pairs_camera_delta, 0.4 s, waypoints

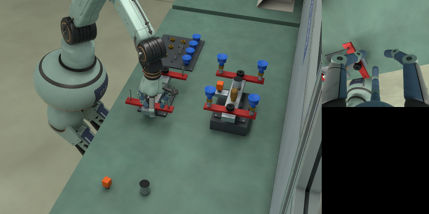R -26 3 1632, 1 74 67, -90 29 -31, 48, tips 0 -32 146, 28 16 146, -28 16 146. Base. Camera 1230, -1 -75 -66

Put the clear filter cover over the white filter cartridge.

position x=+0 y=+10 z=-5 rotation rx=-0.6 ry=-0.5 rz=-0.1 grip=-1 index index_x=+0 index_y=+0 index_z=+0 middle middle_x=+0 middle_y=+0 middle_z=+0 | base forward=+0 left=+0 turn_left=+0.0
